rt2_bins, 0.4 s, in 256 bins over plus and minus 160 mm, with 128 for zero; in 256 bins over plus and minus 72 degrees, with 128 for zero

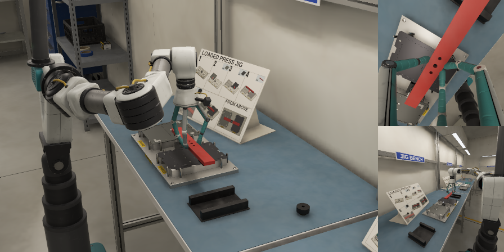R 399 -290 967, 0 -1 -100, -100 1 0, 25, tips 0 -34 199, 7 9 196, -8 8 196. Base. Camera -158 -1678 1693, 34 85 -40, 92 -39 -3

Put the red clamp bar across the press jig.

0 139 197 128 128 128 129 240 128 128 128 128 128 129 128 128 128 128 128 128
